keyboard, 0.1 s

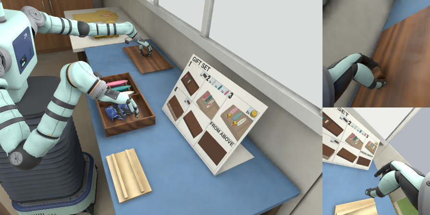R -99 473 559, 28 96 3, 92 -26 -28, 26, tips 12 13 105, 13 66 105, 5 37 62. L -93 649 1413, 10 99 8, -99 8 14, 29, tips 13 -17 105, 20 -59 106, 5 -59 105. Base. Camera 677, 1 62 79, 100 -2 0

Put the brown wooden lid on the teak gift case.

R> x1 L> x8 thumb 0 -1 0 index 0 2 0 middle 0 2 0
